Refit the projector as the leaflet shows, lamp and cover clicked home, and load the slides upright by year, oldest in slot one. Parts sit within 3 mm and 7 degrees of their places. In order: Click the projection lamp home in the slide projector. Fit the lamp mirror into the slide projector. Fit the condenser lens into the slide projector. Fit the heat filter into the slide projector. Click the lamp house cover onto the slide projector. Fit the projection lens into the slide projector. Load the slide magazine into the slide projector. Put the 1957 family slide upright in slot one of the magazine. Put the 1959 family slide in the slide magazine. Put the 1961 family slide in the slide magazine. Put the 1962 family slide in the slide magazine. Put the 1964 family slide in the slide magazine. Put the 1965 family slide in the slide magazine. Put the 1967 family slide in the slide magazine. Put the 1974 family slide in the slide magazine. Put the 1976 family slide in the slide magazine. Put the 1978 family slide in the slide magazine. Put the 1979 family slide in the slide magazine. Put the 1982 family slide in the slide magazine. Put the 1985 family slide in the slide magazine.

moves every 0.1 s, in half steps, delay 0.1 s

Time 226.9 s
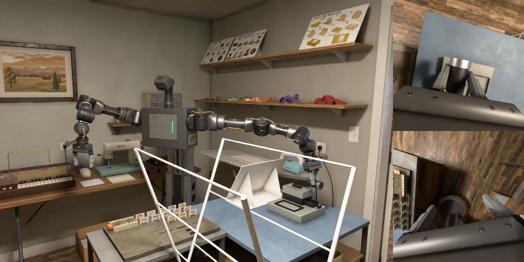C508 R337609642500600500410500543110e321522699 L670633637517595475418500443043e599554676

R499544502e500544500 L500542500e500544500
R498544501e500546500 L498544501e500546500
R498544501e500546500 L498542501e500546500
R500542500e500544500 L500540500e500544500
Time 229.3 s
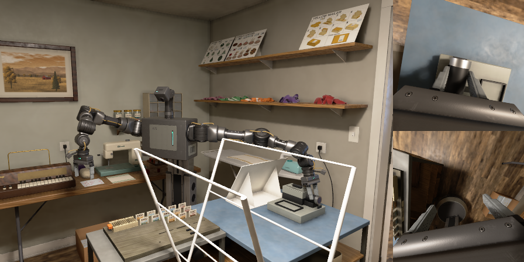C508 R337625642500600500410500543110e322538700 L669655638517595474417500444043e600573681

L501510502
L500510500
L500510500
L498508501
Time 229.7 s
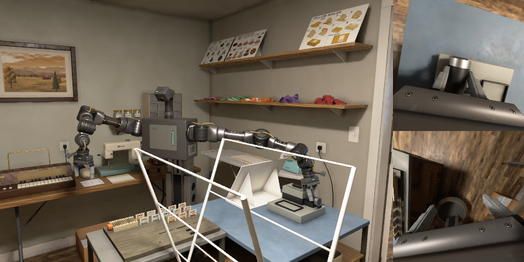C508 R337625642500600500410500543110e322538700 L669657638517595474417500444043e600574680

hold
L501500502
L501500502
hold
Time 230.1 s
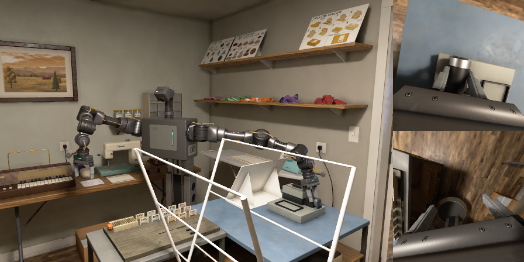C508 R337625643500600500410500543110e322538700 L669658638517595474417500444043e600575680

L500500500500500500540
L500500500500500500540
L500500500500500500540
L500500500500500500540
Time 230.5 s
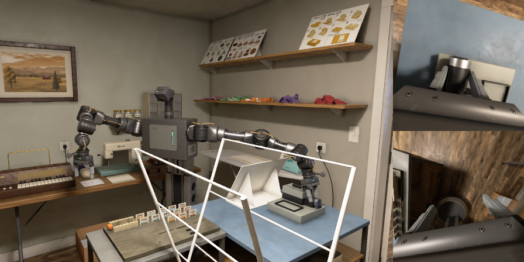C508 R337625643500600500410500543110e322538699 L669658638517595474417500444057e600575680

L500500500500500500531
hold
hold
hold
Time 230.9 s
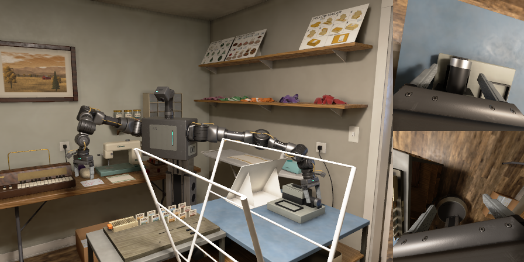C508 R337625643500600500410500543110e322538699 L669658638517595474417500444095e600575680

hold
L501474502
L501446502
L496414501500498500500
L482402497501498504500
